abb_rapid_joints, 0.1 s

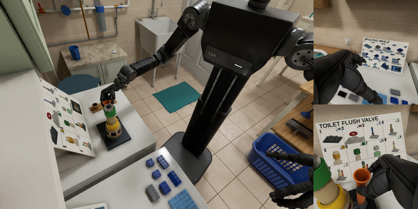R joints -13 31 7 103 25 -36 68, 496 -363 1008, 54 48 -69, 67 -75 0, 13, tips 13 20 104, 13 54 105, 6 37 56, -8 34 50, -17 33 46. L joints -6 70 14 131 65 -59 71, 464 281 1257, 21 -60 -77, -94 -34 1, 81, tips 13 10 103, 18 -89 104, 3 -90 105, -11 -90 102, -24 -88 86. Torso joints 939. Base. Camera 750 148 1581, -56 -42 -71, -67 74 9
T_ROB_R: MoveAbsJ [-13.3,30.5,7.5,103.3,24.6,-35.9,68.4], vmax, fine, tool0;
T_ROB_R: g_MoveTo 12.7;
T_ROB_R: Set_thumb [12.7,20.4,104.3];
T_ROB_R: Set_index [12.8,54.5,105.4];
T_ROB_R: Set_middle [5.7,36.9,55.7];
T_ROB_R: Set_ring [-8.1,33.8,50.4];
T_ROB_R: Set_little [-17.4,32.5,45.6];
T_ROB_L: MoveAbsJ [-6.2,69.6,14.4,131.0,65.4,-58.5,71.1], vmax, fine, tool0;
T_ROB_L: g_MoveTo 80.6;
T_ROB_L: Set_thumb [12.6,10.3,103.3];
T_ROB_L: Set_index [17.7,-89.0,104.3];
T_ROB_L: Set_middle [3.3,-89.5,105.3];
T_ROB_L: Set_ring [-10.6,-90.1,102.1];
T_ROB_L: Set_little [-23.7,-87.9,85.7];
Set_torso [939.2];
Set_base [0.0,0.0,0.0];

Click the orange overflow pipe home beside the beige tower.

T_ROB_R: MoveAbsJ [-8.4,29.5,4.8,105.0,17.5,-47.2,69.2], vmax, fine, tool0;
T_ROB_R: g_MoveTo 0.0;
T_ROB_R: Set_thumb [13.6,27.5,103.0];
T_ROB_R: Set_index [13.7,47.5,103.8];
T_ROB_R: Set_middle [5.7,37.9,53.7];
T_ROB_R: Set_ring [-8.1,34.8,48.4];
T_ROB_R: Set_little [-17.4,33.5,44.6];
T_ROB_L: MoveAbsJ [-6.4,69.5,14.7,131.1,65.4,-58.5,71.0], vmax, fine, tool0;
Set_base [0.0,-0.1,0.0];
